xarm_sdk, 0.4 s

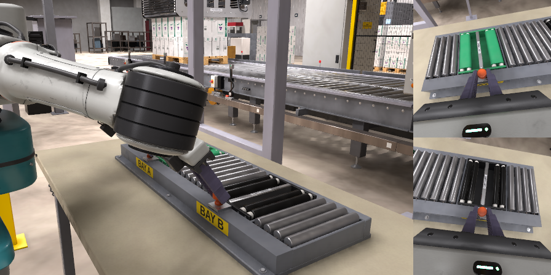R 451 -283 72, 57 -7 -82, -12 -99 0, 26. L 493 94 71, 68 -8 -73, -12 -99 0, 26. Base. Camera -41 -864 413, 60 76 -27, 78 -62 0
right.set_servo_cartesian([451.2, -283.0, 71.8, 180.0, -34.9, -6.9])
right.set_gripper_position(170)
left.set_servo_cartesian([493.5, 94.3, 71.1, 180.0, -42.9, -6.7])
left.set_gripper_position(170)
base.move(0.0, 0.0, 0.0)

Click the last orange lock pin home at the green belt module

right.set_servo_cartesian([452.1, -283.0, 65.1, 180.0, -34.6, -7.0])
right.set_gripper_position(0)
left.set_servo_cartesian([494.0, 94.0, 63.1, 179.8, -42.5, -6.7])
left.set_gripper_position(0)
